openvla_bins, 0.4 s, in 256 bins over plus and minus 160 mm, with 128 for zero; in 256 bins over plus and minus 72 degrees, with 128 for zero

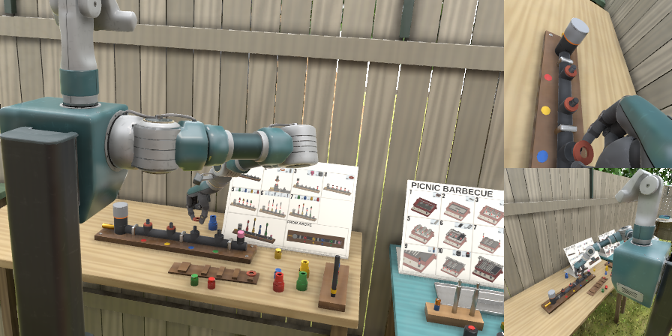R -169 156 1571, -5 95 29, -76 -23 61, 12, tips 17 29 124, 16 67 125, 6 45 62, -10 43 56, -22 42 51. Base. Camera 745, 5 -95 -30

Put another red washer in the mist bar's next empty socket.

122 139 142 128 128 128 0 128 128 128 128 128 128 128 128 128 128 128 128 128 128 128 128 128 128
